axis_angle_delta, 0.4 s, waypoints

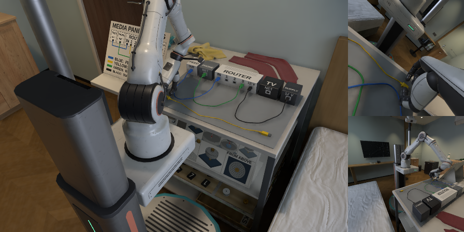R 449 226 15, -4 14 -99, -100 6 5, 10, tips 24 44 155, 25 89 157, 9 61 105, -14 57 94, -30 55 85. Base. Camera -374 -469 797, 59 48 -65, 58 -81 -8

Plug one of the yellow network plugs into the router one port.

position: -0.1 -0.1 -1.4; rotation: 0.62 -0.76 0.20 0.1; gripper: 1.0; thumb: 0.0 0.0 0.0; index: 0.0 0.0 0.0; middle: 0.0 0.0 0.0; little: 0.1 0.0 0.0
base: 0.0 0.0 0.0
